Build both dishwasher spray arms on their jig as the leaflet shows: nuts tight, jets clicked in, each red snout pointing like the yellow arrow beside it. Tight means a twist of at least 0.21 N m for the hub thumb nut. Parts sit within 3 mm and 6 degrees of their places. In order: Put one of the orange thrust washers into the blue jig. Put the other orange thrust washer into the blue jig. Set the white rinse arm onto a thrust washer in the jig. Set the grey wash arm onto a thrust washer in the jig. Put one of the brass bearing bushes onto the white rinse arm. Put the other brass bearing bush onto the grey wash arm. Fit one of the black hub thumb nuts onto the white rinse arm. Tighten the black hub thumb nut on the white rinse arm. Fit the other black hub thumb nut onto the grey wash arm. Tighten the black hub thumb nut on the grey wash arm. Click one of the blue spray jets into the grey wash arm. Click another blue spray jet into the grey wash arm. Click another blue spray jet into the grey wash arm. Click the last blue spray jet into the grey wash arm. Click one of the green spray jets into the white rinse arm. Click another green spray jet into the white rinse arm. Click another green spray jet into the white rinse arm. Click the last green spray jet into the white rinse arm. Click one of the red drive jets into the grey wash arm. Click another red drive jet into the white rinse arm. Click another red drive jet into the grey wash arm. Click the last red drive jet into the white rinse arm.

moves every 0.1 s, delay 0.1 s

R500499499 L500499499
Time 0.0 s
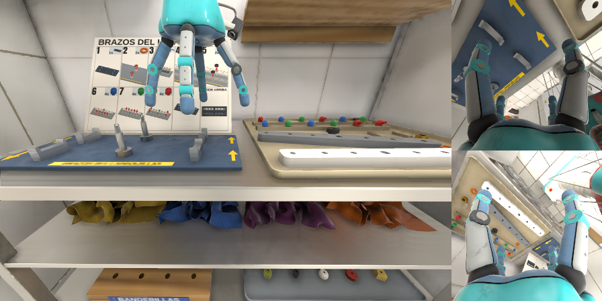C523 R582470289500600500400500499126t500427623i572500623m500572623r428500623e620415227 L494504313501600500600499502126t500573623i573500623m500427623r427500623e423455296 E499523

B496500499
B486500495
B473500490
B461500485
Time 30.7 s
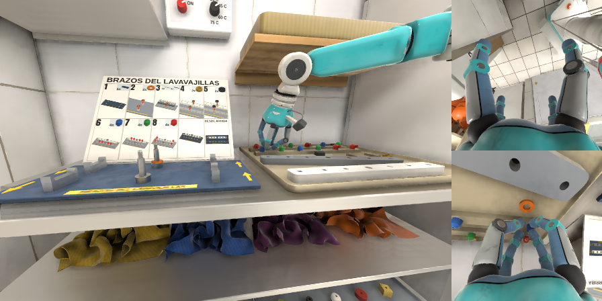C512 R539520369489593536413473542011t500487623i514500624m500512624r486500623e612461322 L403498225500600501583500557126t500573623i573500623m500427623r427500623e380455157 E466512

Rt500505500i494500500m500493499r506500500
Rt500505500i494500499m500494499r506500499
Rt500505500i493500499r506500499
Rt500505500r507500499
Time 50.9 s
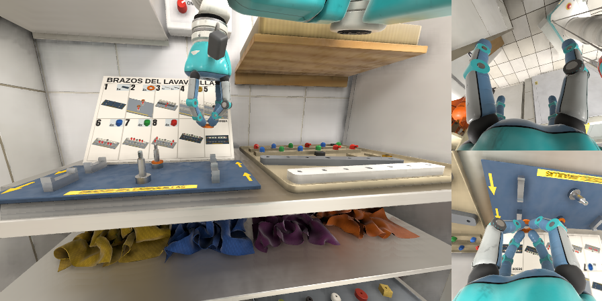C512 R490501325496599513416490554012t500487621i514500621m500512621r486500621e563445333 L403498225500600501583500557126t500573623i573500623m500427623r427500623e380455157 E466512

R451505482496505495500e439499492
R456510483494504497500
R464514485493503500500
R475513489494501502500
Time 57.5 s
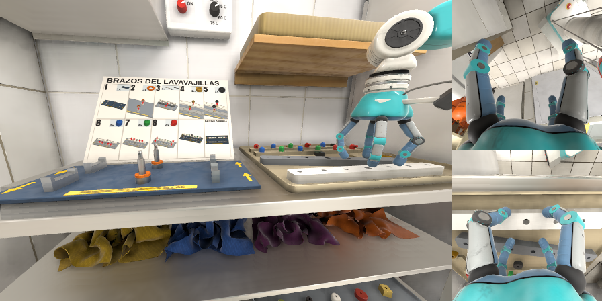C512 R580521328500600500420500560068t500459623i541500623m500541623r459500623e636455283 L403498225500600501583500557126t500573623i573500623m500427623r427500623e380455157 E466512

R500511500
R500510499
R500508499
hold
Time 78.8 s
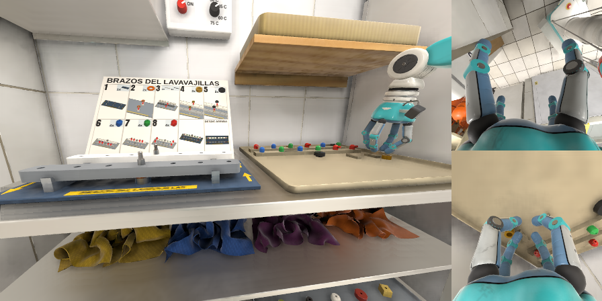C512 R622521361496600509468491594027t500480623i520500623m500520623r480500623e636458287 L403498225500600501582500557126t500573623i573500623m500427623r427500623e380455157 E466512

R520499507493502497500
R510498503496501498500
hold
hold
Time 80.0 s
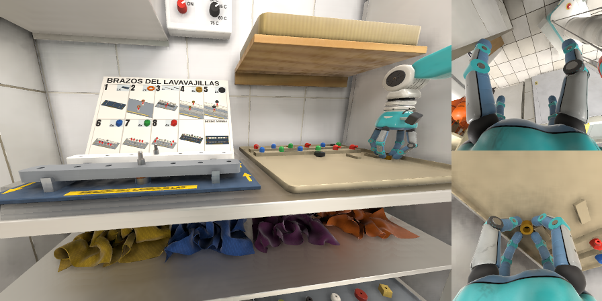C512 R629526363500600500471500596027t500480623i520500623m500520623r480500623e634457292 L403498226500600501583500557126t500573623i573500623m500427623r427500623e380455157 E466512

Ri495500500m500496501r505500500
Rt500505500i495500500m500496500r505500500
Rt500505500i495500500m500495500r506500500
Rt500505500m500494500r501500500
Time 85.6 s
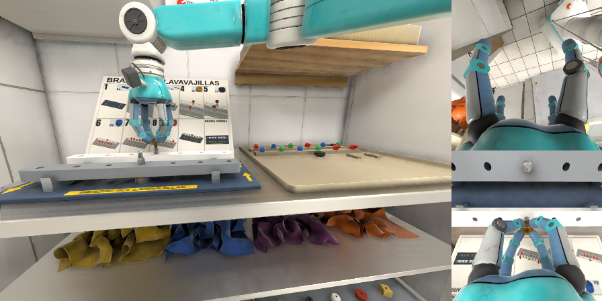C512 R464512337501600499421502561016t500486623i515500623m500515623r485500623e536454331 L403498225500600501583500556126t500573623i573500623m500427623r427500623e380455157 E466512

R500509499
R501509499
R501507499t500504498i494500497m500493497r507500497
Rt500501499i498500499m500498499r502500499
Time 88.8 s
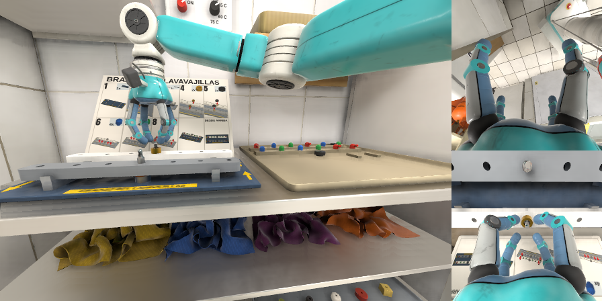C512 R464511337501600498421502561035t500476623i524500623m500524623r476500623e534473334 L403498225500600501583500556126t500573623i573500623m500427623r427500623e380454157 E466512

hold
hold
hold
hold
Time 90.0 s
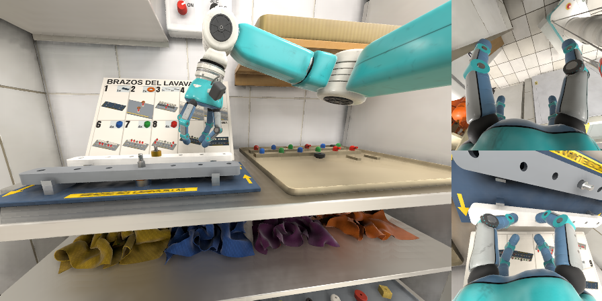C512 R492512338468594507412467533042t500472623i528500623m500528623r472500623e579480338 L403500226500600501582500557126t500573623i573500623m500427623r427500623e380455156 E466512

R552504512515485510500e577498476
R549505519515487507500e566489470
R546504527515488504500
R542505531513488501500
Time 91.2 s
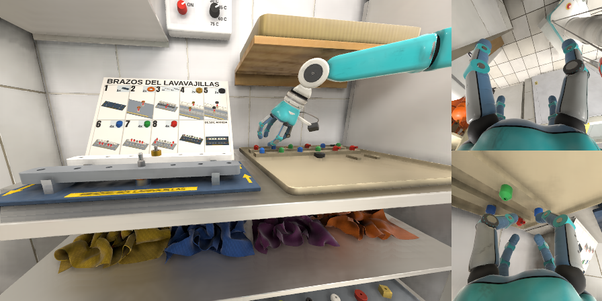C512 R545517382465584542406467488042t500472623i528500623m500528623r472500623e621467315 L403499226500600501583500556126t500573623i573500623m500427623r427500623e380455157 E466512

R528495532506528500500
R527497530504529502500
R528499530500529503500
R529501530494528503500
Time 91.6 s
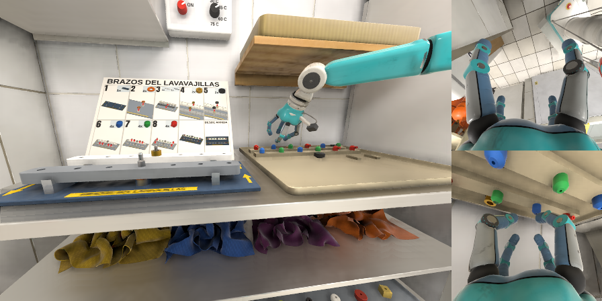C512 R557516396485581556410466526042t500472623i528500623m500528623r472500623e619470318 L403499226500600501583500557126t500573623i573500623m500427623r427500623e380455157 E466512

R528506528485523502500
R526509524479517501500
R519509516479509501500
R512506509483503500500
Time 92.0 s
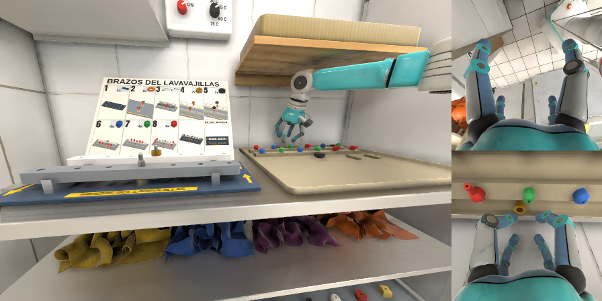C512 R568520406496594535421476557042t500472623i528500623m500528623r472500623e609477326 L403499226500600501583500557126t500573623i573500623m500427623r427500623e380455156 E466512

R506502504490501500500
hold
hold
hold
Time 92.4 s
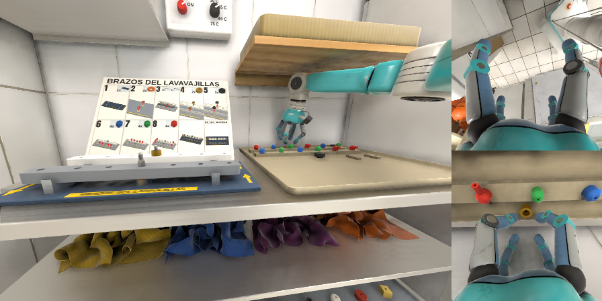C512 R570521407497597526422481559042t500472623i528500623m500528623r472500623e604478329 L403499226500600501582500557126t500573623i573500623m500427623r427500623e380455157 E466512

R500503501
R500509502
R500511502
R501510501
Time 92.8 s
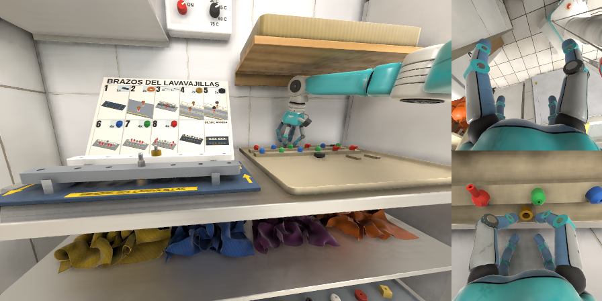C512 R570525408497596526422481559042t500472623i528500623m500528623r472500623e604480329 L403499226500600501582500557126t500573623i573500623m500427623r427500623e380455157 E466512

R501506499
hold
hold
Rt500504500i495500500m500496500r505500500
Rt500512500i488500500m500488500r512500500
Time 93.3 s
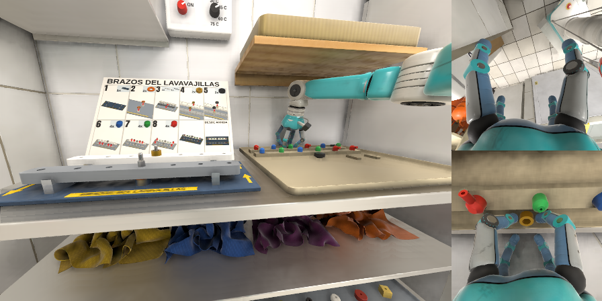C512 R570527408497596526422481559042t500472623i528500623m500528623r472500623e604481329 L403499226500600501583500557126t500573623i573500623m500427623r427500623e380455157 E466512

Rt500503499i495500498m500495498r506500498
R500498500t500502500i497500500m500497500r503500500
Rt500501500i497500499m500499500r501500500
Rt500507498i493500498m500494498r506500498
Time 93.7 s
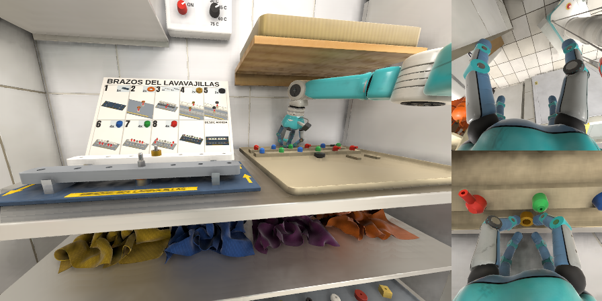C512 R570527408497596526422481559030t500477623i522500623m500521623r480500623e604481329 L403499226500600501583500557126t500573623i573500623m500427623r427500623e380455157 E466512

Rt500510496i487500495m500488495r512500495
Rt500511495i485500493m500487494r513500494
Rt500509496m500492496
Ri486500494r504500498
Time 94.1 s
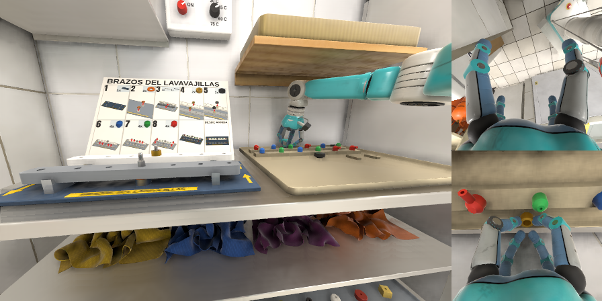C512 R570527408497596526422481559016t500480622i520500623m500510618r491500618e604481329 L403499226500600501583500557126t500573623i573500623m500427623r427500623e380455157 E466512

Rm500499500r501500500
hold
hold
Re498511501
Re496518502
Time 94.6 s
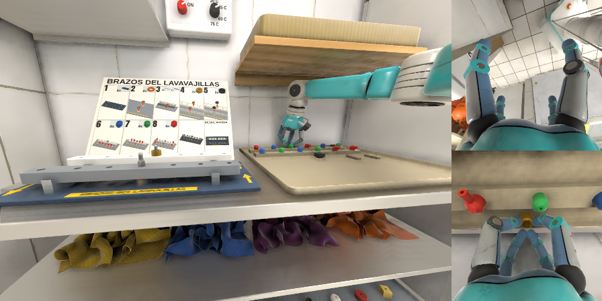C512 R570527408497596526422481559015t500480622i520500623m500509618r492500618e604483329 L403499226500600501582500557126t500573623i573500623m500427623r427500623e380455157 E466512

Re496520500
Re493520502
Re492519502
Re491518502
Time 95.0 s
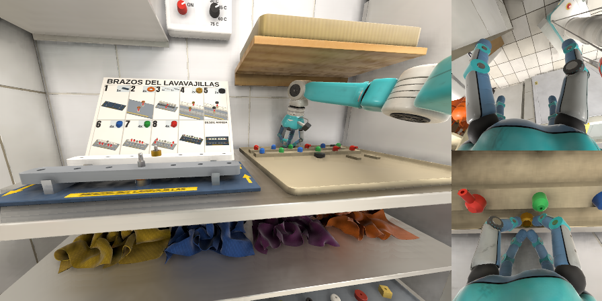C512 R570527408496596526422481559015t500480622i520500623m500509618r492500618e601491330 L403499226500600501582500557126t500573623i573500623m500427623r427500623e380455157 E466512

Re490518502
Re488519502
Re488516502
hold
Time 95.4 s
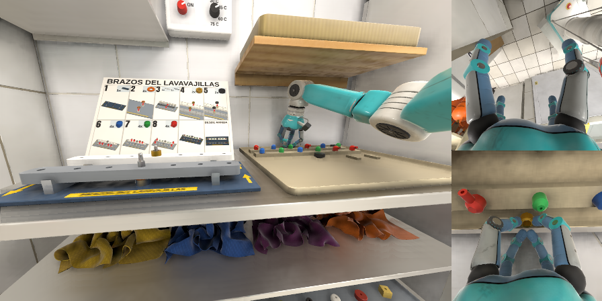C512 R570527408496596526422481559015t500480622i520500623m500509618r492500618e597499330 L403499225500600501583500556126t500573623i573500623m500427623r427500623e380455157 E466512

hold
hold
hold
R500491500
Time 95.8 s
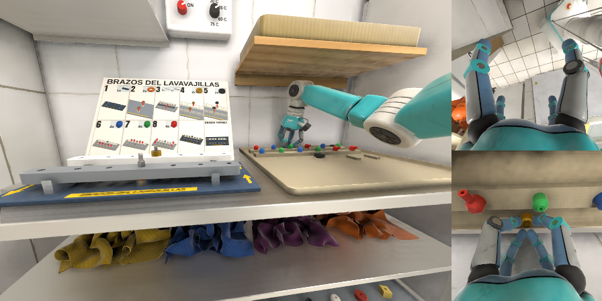C512 R570527408497596526422481559015t500480622i520500623m500509618r492500618e596499331 L403499226500600501582500557126t500573623i573500623m500427623r427500623e380455157 E466512

R500486499
R500485498504499501500
R499487498509498502500
R497489495513496504500
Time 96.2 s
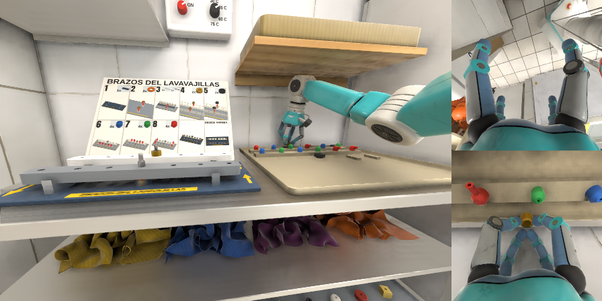C512 R569522408495595532421476557015t500480622i520500623m500509618r492500618e599499329 L403499226500600501583500557126t500573623i573500623m500427623r427500623e380455157 E466512

R494488492515494505500
R489488488514491504500
R484490483512489502500
R479494479509486500500
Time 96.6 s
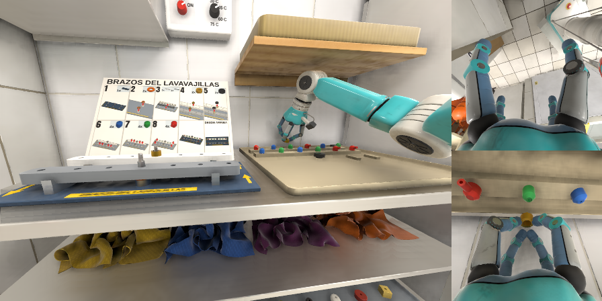C512 R564518403485585550417462540015t500480622i520500623m500509618r492500618e608505323 L403499226500600501582500557126t500573623i573500623m500427623r427500623e380455157 E466512

R475496476506485498500
R472497472503484497500
R470498467501484497500
R469500463500487497500
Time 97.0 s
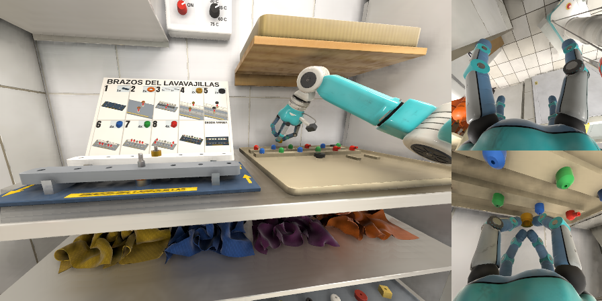C512 R552517391476583550409463517015t500480622i520500623m500509618r492500618e610507320 L403499226500600501582500557126t500573623i573500623m500427623r427500623e380455157 E466512

R468500459499490499500e495509499
R468501457498495501500
R469500457497499502500
R469498459496503504500
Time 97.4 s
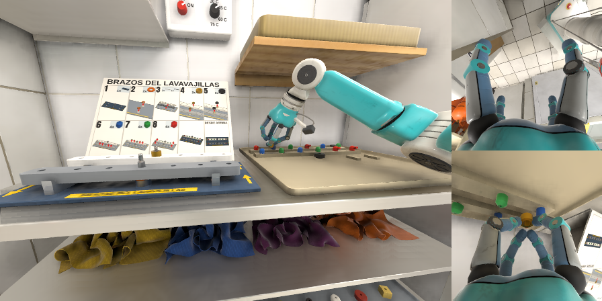C512 R538518373472584546408463510015t500480622i520500623m500509618r492500618e607511320 L403500226500600501582500557126t500573623i573500623m500427623r427500623e380455157 E466512

R466497459495506505500e488496510
R463496462495507505500e490483515
R461494466494508506500e482478519
R458491470493508505500e470479523
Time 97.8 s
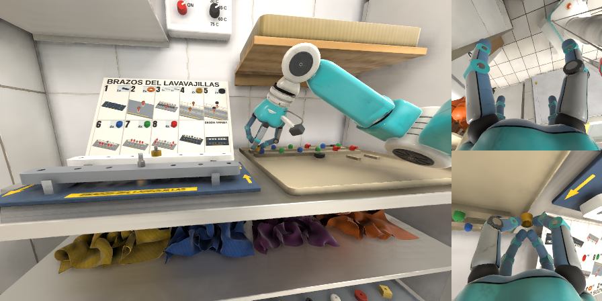C512 R522517356470585543412457522015t500480622i520500623m500509618r492500618e600506326 L403499226500600501583500556126t500573623i573500623m500427623r427500623e380455157 E466512

R455490473493508503500e461477525
R454489475495509500500e453470525
R455487475496509497500e446467522
R456487475497509493500e438463517
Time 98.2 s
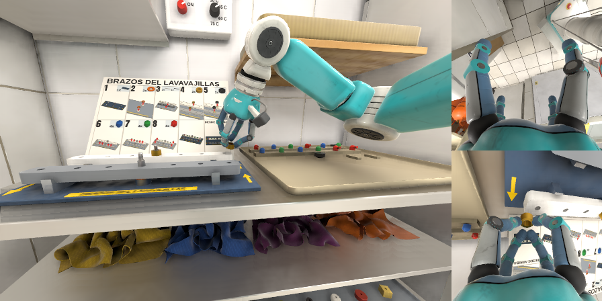C512 R502512345476588540416460537015t500480622i520500623m500509618r492500618e580493337 L403499226500600501582500557126t500573623i573500623m500427623r427500623e380455157 E466512

R458488475499510490500e433460510
R460488475501510488500e433460503
R463490474501509487500e435463495
R463492471499508488500e439464488
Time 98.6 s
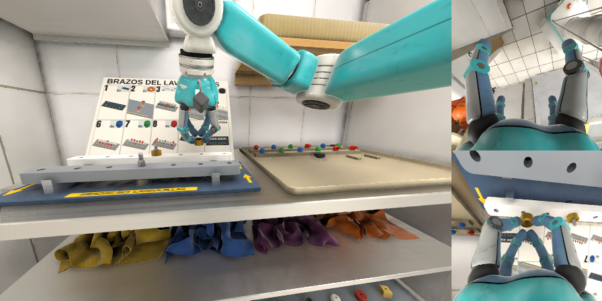C512 R485509334498590543417475549015t500480622i520500623m500509618r492500618e551477338 L403499226500600501582500557126t500573623i573500623m500427623r427500623e380455157 E466512

R462494469497508491500e444463483
R465497471494505498500e461472484 Le500500500
R470500475490502505500e479482489
R480502482489500509500e497490497
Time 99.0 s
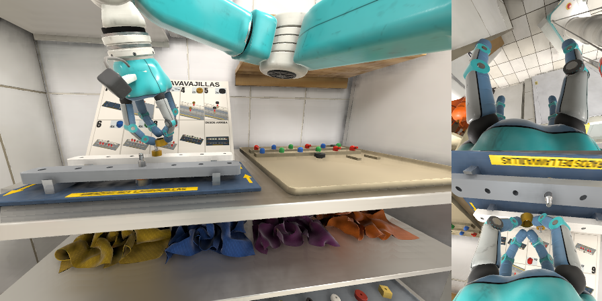C512 R470509322506594534420484557015t500480622i520500623m500509618r492500618e533465332 L403499226500600501582500557126t500573623i573500623m500427623r427500623e380455157 E466512

R488502488491499510500e505499502
R494501494495499506500
hold
hold
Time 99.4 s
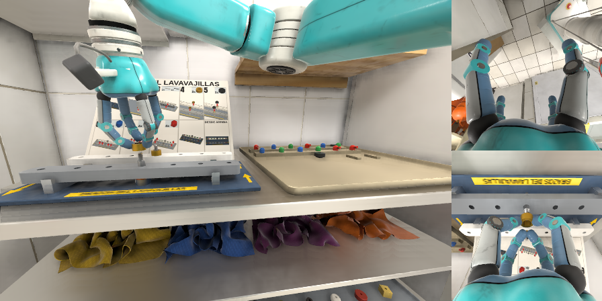C512 R466509318497596526421482558015t500480622i520500623m500509618r492500618e534464332 L403499226500600501583500556126t500573623i573500623m500427623r427500623e380455157 E466512

hold
R502502500500500501500
R502506501500500502500
R502509501
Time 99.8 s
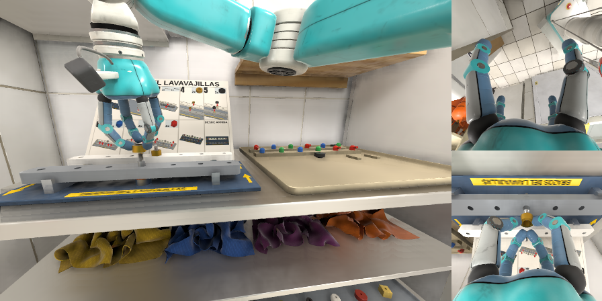C512 R466511319496596526421481558015t500480622i520500623m500509618r492500618e534465333 L403499226500600501583500557126t500573623i573500623m500427623r427500623e380455157 E466512

R501511500
R500511500
R500509499t500507498i490499496
R501505499t500502499i496500499
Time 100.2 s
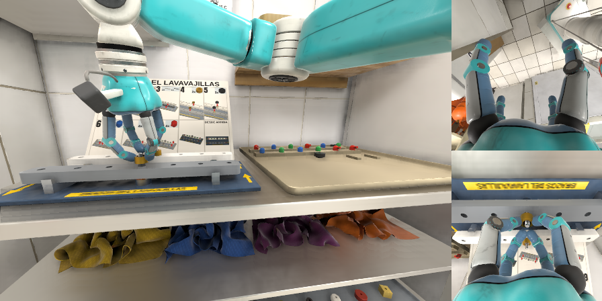C512 R466516319495596526421481558015t500480623i520500623m500509618r492500618e535468333 L403499226500600501582500557126t500573623i573500623m500427623r427500623e380455157 E466512

Rt500499500i501500500m500501500r499500500
Rt500498500i502500500m500502500r498500500
Rt500497500i503500500m500504501r496500501
Rt500496500i504500500m500505501r495500501
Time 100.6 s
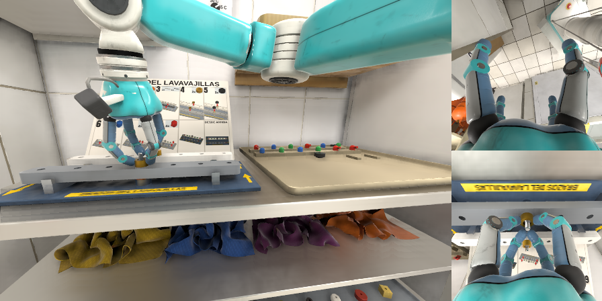C512 R466517319495596526421480558018t500478623i523500623m500510618r491500618e535469333 L403499226500600501582500557126t500573623i573500623m500427623r427500623e380455157 E466512

Rt500490500i509500500m500514503r485500503
Rt500493500m500515503r484500503
Rt500496500i504500500m500513503r486500503
Rm500509502r491500502
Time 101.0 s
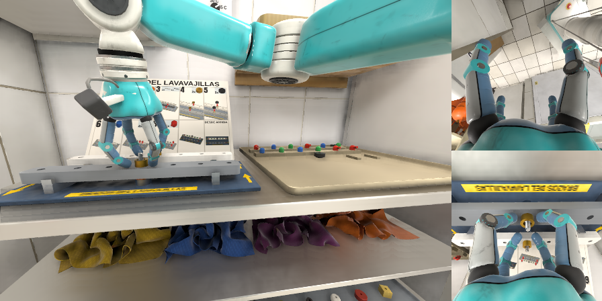C512 R466517319495596526421481558041t500470623i531500623m500525622r475500622e535469334 L403499226500600501582500557126t500573623i573500623m500427623r427500623e380455157 E466512

hold
Rm500503501
hold
Rt500499501
